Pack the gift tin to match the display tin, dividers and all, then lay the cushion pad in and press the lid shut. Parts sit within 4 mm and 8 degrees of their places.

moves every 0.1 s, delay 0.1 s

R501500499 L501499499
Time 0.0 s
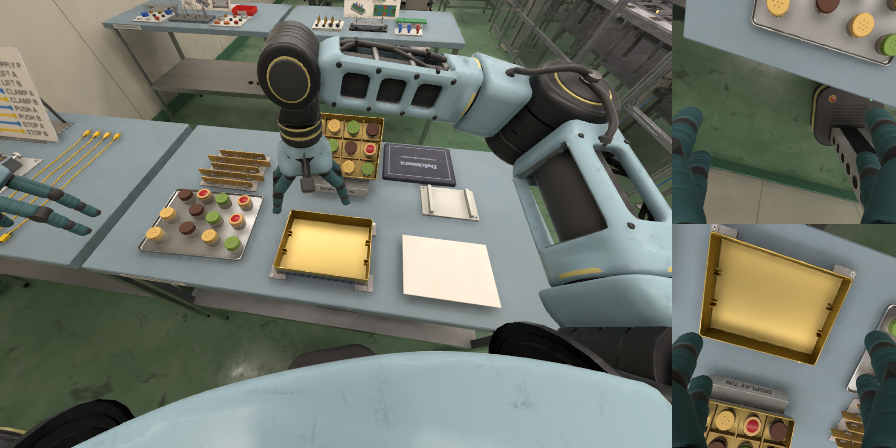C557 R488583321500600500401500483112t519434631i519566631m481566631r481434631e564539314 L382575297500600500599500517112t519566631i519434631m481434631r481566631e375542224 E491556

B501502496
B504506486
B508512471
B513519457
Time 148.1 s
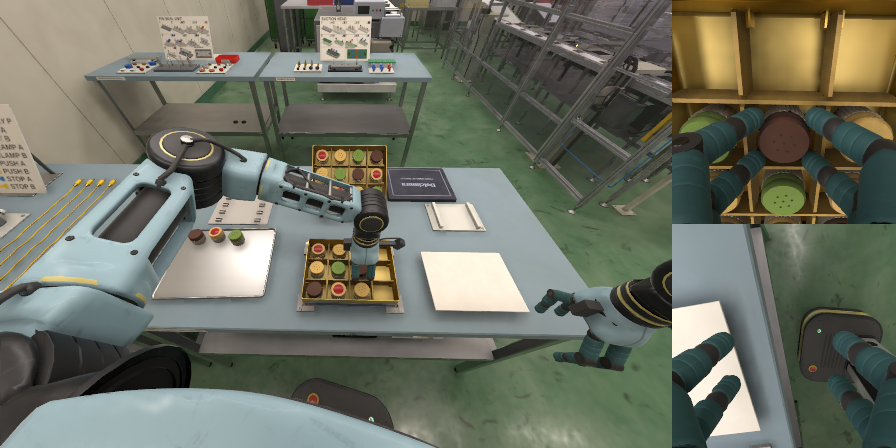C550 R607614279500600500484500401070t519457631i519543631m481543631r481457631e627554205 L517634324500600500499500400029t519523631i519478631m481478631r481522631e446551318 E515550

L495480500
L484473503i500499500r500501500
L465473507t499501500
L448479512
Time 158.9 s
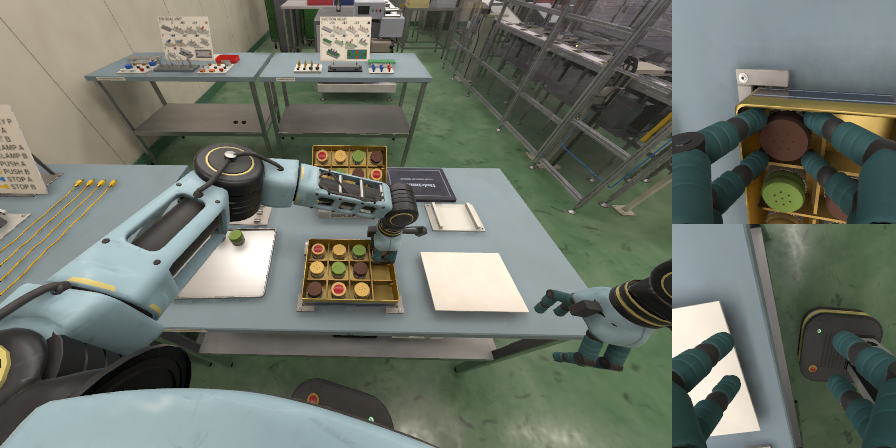C550 R607614279500600500484500401070t519457631i519543631m481543631r481457631e627554206 L532634338500599517499517401025t519522630i519480630m481480631r481522630e460556316 E515550

L499498500
L499496500i500498500
L499494499i500498500
L498491499
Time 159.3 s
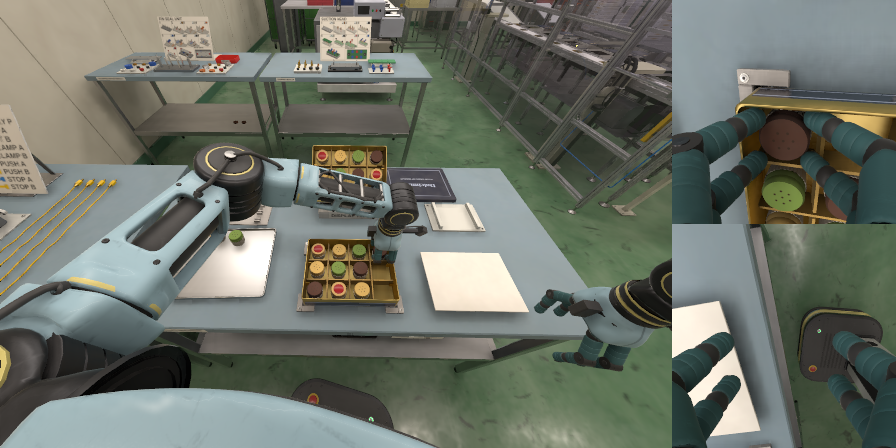C550 R607614279500600500484500401070t519457631i519543631m481543631r481457631e627554206 L532633338500599517499517401027t519522630i519479630m481479630r481521630e460556316 E515550

L494484500i500499500
L487478501t500501500m500498500r500501500
L471476504r500502500
L454481505498500500500i500499501r500502501e458486505
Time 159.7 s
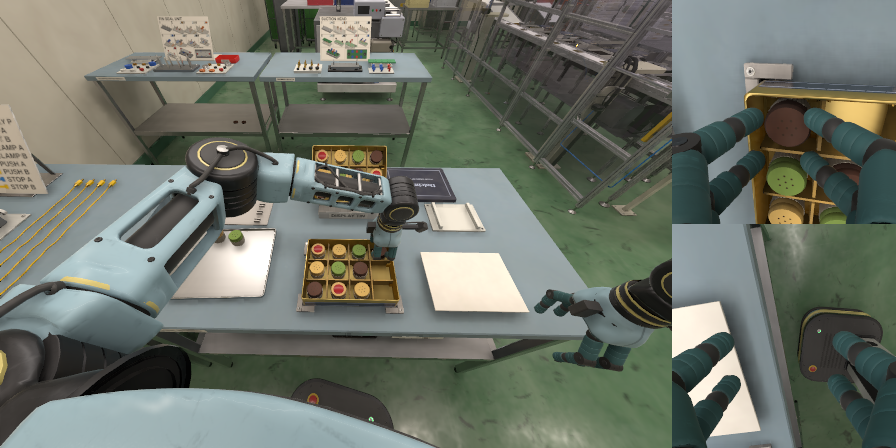C550 R607614279500600500484500401070t519457631i519543631m481543631r481457631e626554205 L530629338500598517499517402028t519522630i519478630m481477631r481521630e457553317 E515550

L441488508497500500500t500501501e448489503
L435495508496500500500e444491499
L433499508496500501500r500501500
L433499508496500501500
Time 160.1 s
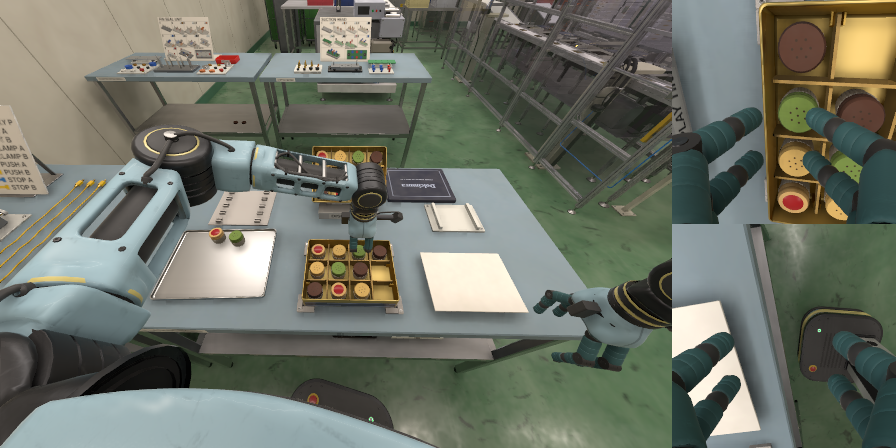C550 R607614279500600500484500401070t519457631i519543631m481543631r481457631e627554205 L513624341501599515499515401031t519523631i519477631m481476631r481523631e440549317 E515550

L433499509496500501500
L432500509
L432501508497500501500e449498479
L432501508496500501500
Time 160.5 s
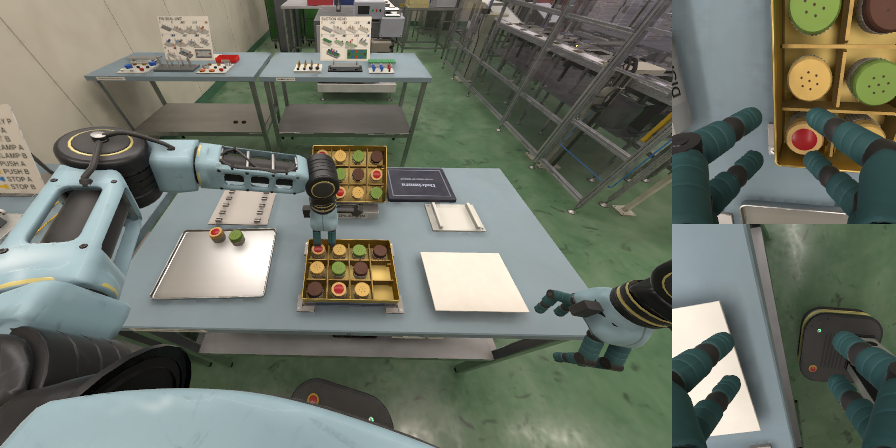C550 R607614279499600500484500401070t519457631i519543631m481543631r481457631e627554205 L490623344501599511499511401031t519523631i519477631m481476631r481524631e420549313 E515550

L433500508496500501500
L433500509496499501500
L433500509497499501500
L432500509497500501500
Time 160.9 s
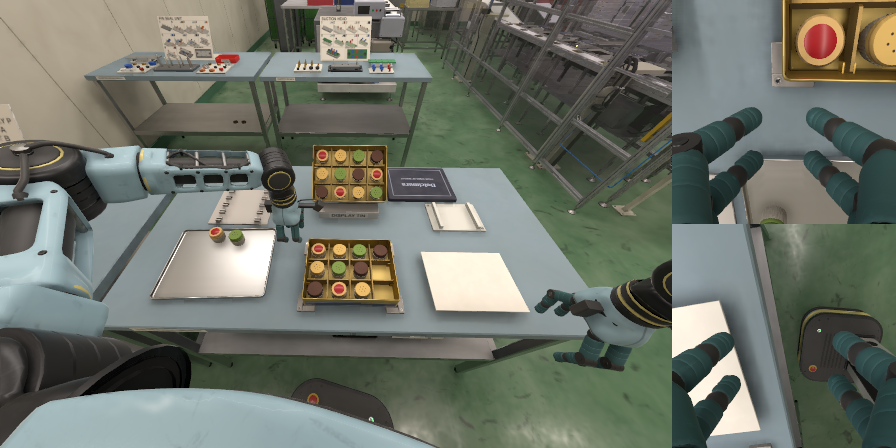C550 R607614279500600500484500401070t519457631i519543631m481543631r481457631e627554205 L468623346501600507499507400031t519523631i519477631m481476631r481524631e404548304 E515550

L433500508497500501500
L433500508497500501500e476500473
L435501508496500501500
L438502508
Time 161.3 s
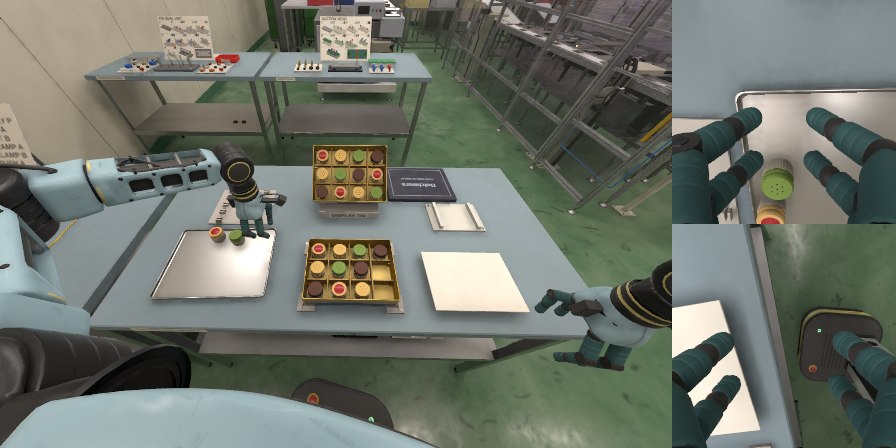C550 R607614279500600500484500401070t519457631i519543631m481543631r481457631e627554205 L445623349500600504499504400031t519523631i519477631m481476631r481524631e393550293 E515550

L449505506497500501500
L462508504
L478507502
hold
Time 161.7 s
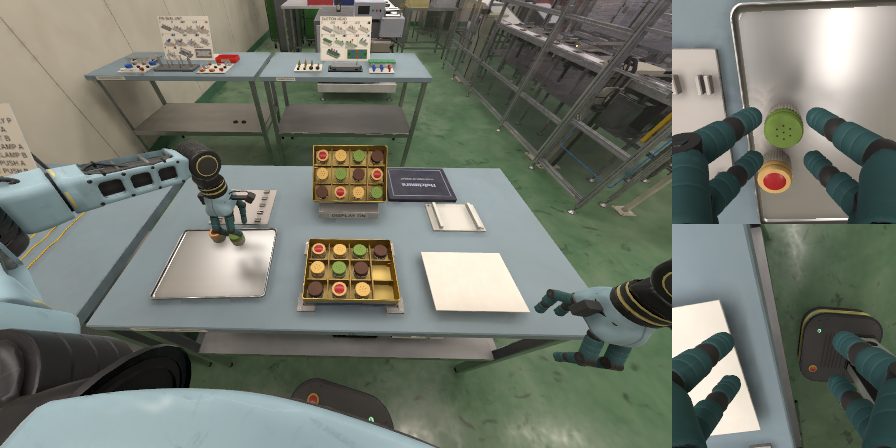C550 R607614279500600500484500401070t519457631i519543631m481543631r481457631e627554206 L426625352500600500499500400031t519523631i519477631m481476631r481524631e389551287 E515550

hold
hold
hold
hold
L501499499
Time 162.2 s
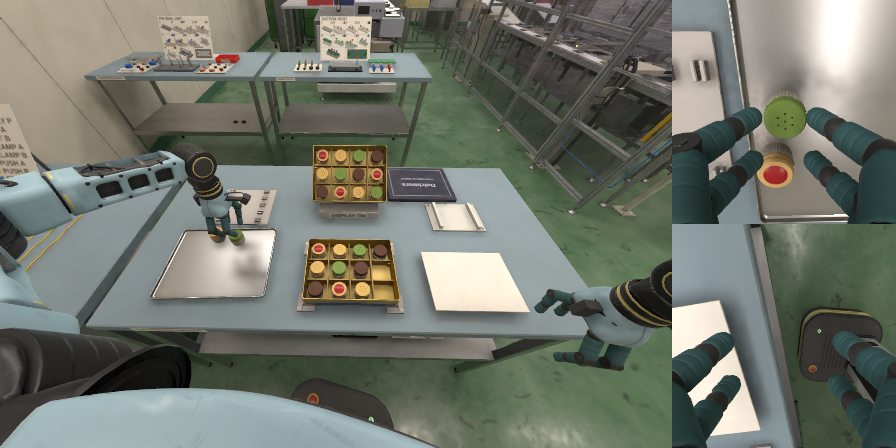C550 R607614279500600500484500401070t519457631i519543631m481543631r481457631e627554206 L424626352500600500499500400031t519523631i519477631m481476631r481524631e388551287 E515550

hold
hold
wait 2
L500508498t500501500i500499500r500501500
L500517498
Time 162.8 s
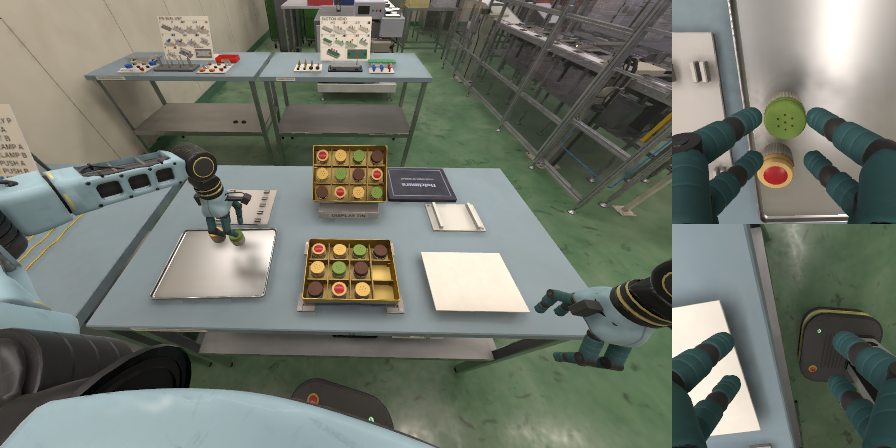C550 R607614279500600500484500401070t519457631i519543631m481543631r481457631e627554206 L424626352500600500499500400031t519523631i519477631m481476631r481524631e388551287 E515550

L500523498
L500522499
L500514499
hold
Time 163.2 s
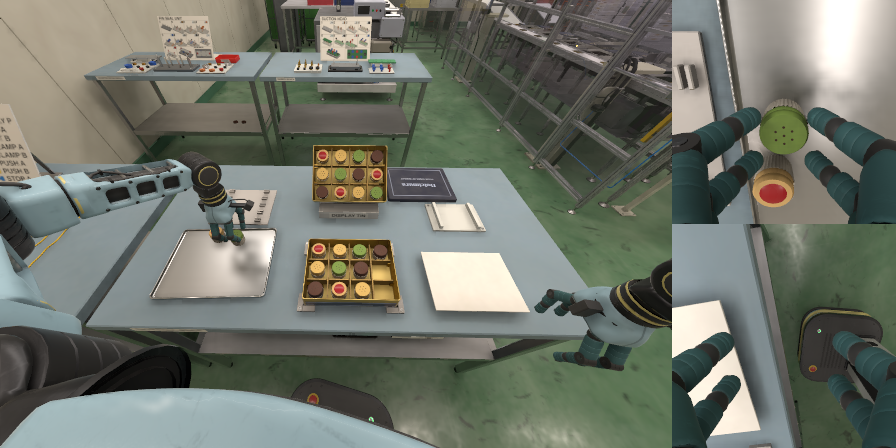C550 R607614279500600500484500401070t519457631i519543631m481543631r481457631e627554205 L424633352500600500499500400032t519524631i519476631m481476631r481524631e389553288 E515550

L500501499
hold
hold
Lt500494500i500506500m500504501r500495500
hold
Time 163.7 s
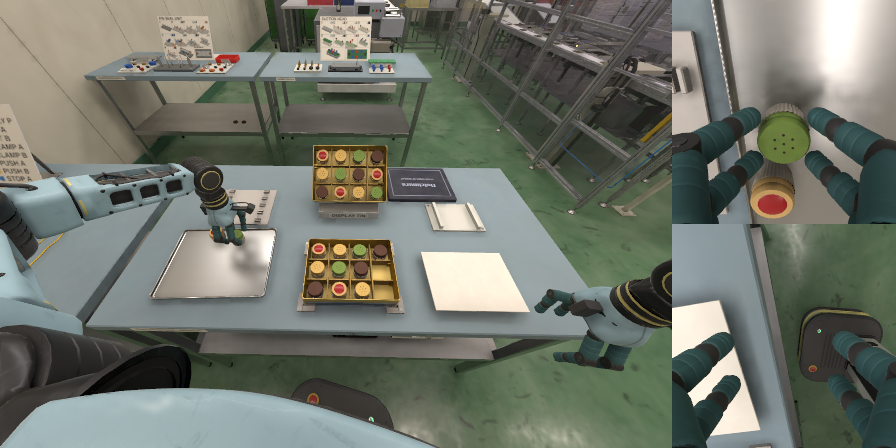C550 R607614279500600500484500401070t519457631i519543631m481543631r481457631e627554206 L424634352500600500499500400033t519524631i519476631m481476631r481524631e389553289 E515550

Lt500494500i500506500m500504500r500495500
Lt500494500i500506500m500505500r500495500
Lt500498500i500502500m500501500r500499500
Lt500496498i500507497m500507498r500494498
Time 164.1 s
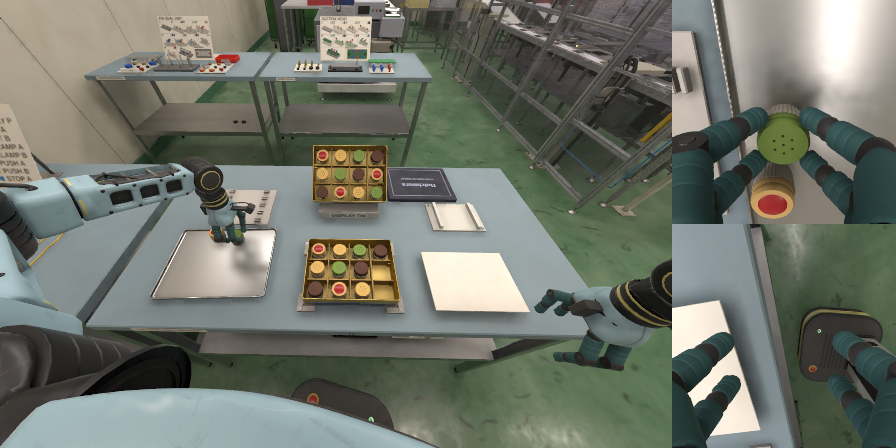C550 R607614279500600500484500401070t519457631i519543631m481543631r481457631e627554206 L424634352500600500499500400021t519518632i519481632m481479631r481520631e389553288 E515550

Lt500492497i500513495m500513496r500488496
Lt500490496i500516494m500516494r500485494
L500498499r500485494
L500488499t499495498i500508497m500510497r500490497
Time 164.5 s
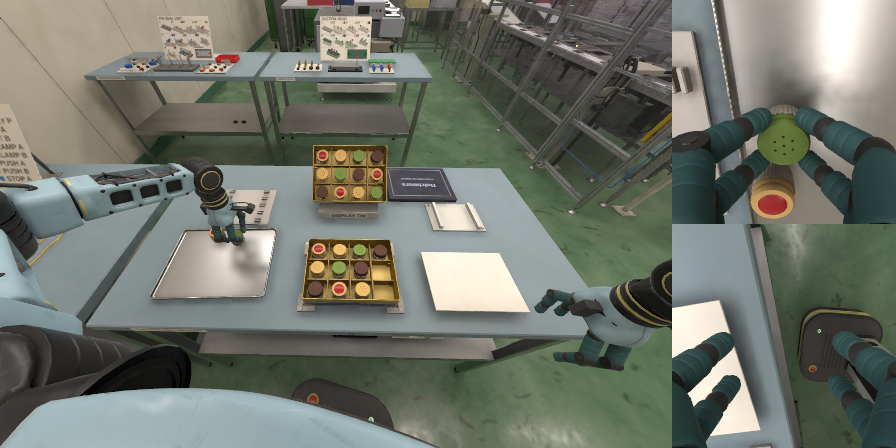C550 R607614279500600500484500401070t519457631i519543631m481543631r481457631e627554205 L424634351500600500499500400015t519515631i519484631m481481631r481519631e389553288 E515550

L502476498
L511465494
L523461489499500500500i500509496m500511496r500489496
L540468483498500500500t499493498i500511496m500512496r500488496
